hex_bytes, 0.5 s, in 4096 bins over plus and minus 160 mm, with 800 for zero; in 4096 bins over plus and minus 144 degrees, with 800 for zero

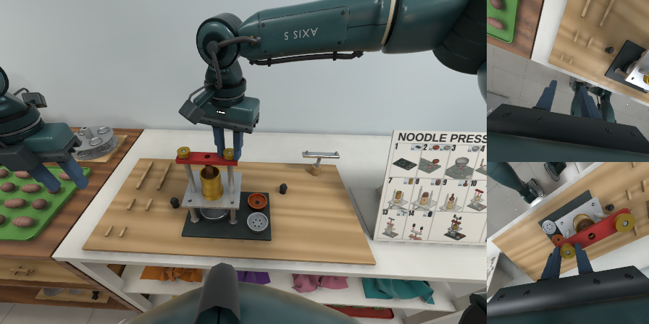R -30 278 333, 0 100 0, -94 0 34, 27. L -343 296 259, 0 100 1, 99 0 12, 42. Base. Camera 538, 0 68 73, 100 0 0

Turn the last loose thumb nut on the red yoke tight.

80080080080080083DD898008008008008008009E7800800800
